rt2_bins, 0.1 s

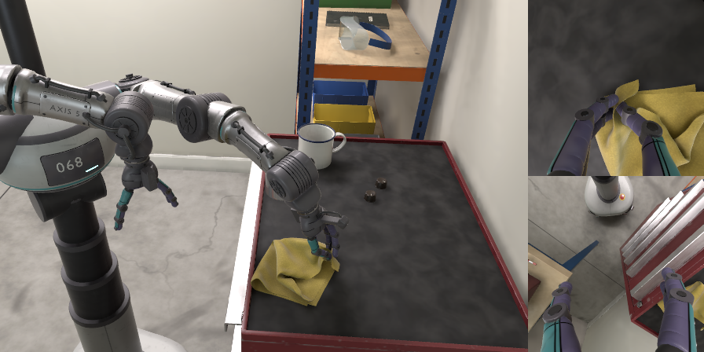R 324 32 1090, 0 0 -100, 0 100 0, 83, tips 0 -50 96, 8 49 97, -8 49 97. L 528 262 1005, 30 29 -91, 16 -95 -25, 0, tips 0 5 98, 8 -3 99, -8 -4 98. Camera 891 -208 1573, -62 54 -57, 65 76 1

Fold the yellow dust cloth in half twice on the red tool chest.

0 128 128 128 128 128 128 0 128 128 128 128 128 128 128 128 128 128 130 126 127 126 133 255 128 128 128 128 128 128 128 128 128
